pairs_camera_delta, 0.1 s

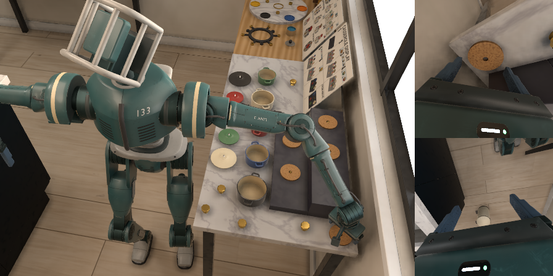R -647 67 1088, -1 66 75, 100 8 -6, 110. L 484 329 1291, 23 48 85, -64 -58 50, 94. Base. Camera 1216, 1 -66 -75

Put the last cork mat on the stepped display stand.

L: position x=+0 y=+3 z=+3 | base forward=+0 left=+0 turn_left=+0.0
